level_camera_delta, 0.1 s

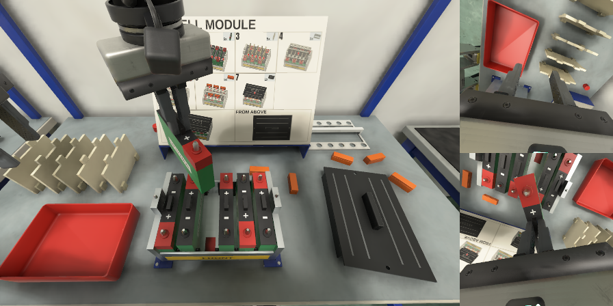R -80 185 224, 0 100 0, -82 0 -58, 8. L -342 214 202, 0 100 0, -15 0 99, 50. Base. Head 0 49. Camera 431, 0 75 66, 100 0 0

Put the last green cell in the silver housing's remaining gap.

R510497483500518500492 L500500500 B500500500
